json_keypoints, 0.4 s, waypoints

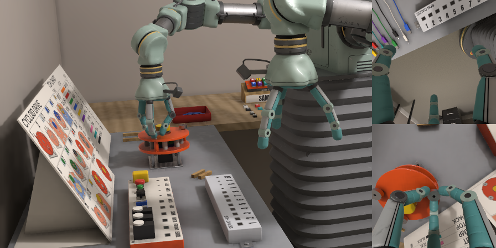R 563 -9 106, 0 0 -100, 99 14 0, 19, tips 0 -17 146, 15 9 146, -15 9 146. L 378 509 209, 0 0 -100, 0 -100 0, 142, tips 0 82 147, 71 -41 147, -71 -41 147. Base. Camera 780 1525 494, -19 -95 -23, -98 21 -6
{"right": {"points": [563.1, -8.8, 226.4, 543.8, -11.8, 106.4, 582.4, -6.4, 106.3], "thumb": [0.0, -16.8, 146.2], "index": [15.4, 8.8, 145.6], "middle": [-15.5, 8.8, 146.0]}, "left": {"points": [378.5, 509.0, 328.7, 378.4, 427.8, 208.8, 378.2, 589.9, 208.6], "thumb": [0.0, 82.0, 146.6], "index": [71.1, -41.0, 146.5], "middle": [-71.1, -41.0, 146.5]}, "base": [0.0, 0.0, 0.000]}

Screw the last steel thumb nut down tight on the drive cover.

{"right": {"points": [563.6, -8.9, 221.9, 551.4, -10.9, 101.9, 575.6, -7.6, 101.9], "thumb": [0.0, -8.1, 142.1], "index": [6.4, 1.9, 140.6], "middle": [-5.5, 1.8, 140.0]}, "left": {"points": [378.6, 509.0, 328.7, 378.3, 427.9, 208.7, 378.2, 590.0, 208.6]}, "base": [0.2, 0.1, 0.000]}
